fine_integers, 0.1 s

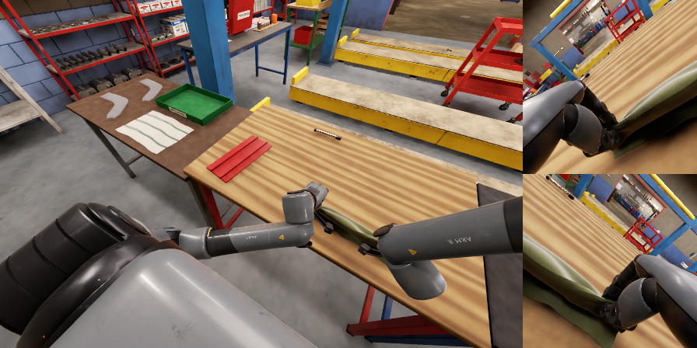R 498 -165 41, 21 -2 -98, 97 -8 21, 0, tips 17 35 123, 24 51 125, 6 50 126, -13 47 121. L 516 63 42, 21 -3 -98, -97 8 -21, 0, tips 17 -35 123, 24 -51 125, 6 -49 124, -14 -43 57. Base. Camera 116 40 621, 55 34 -76, 52 -85 0
49768,-16455,4084,21917,20139,2091,0,1715,3546,12328,2381,5096,12484,560,4959,12578,-1260,4740,12084,51631,6252,4181,-20209,22060,-2452,0,1699,-3501,12328,2381,-5105,12512,560,-4911,12427,-1352,-4250,5667,0,0,0

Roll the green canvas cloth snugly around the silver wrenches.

50804,-16576,4550,22349,20541,1343,0,2058,6595,10938,2182,3198,11568,560,3840,11945,-1214,4749,12047,52695,6279,4845,-20584,22477,-1527,0,2097,-6535,10933,2174,-3122,11582,560,-3553,11610,-1334,-4197,5657,1,0,3
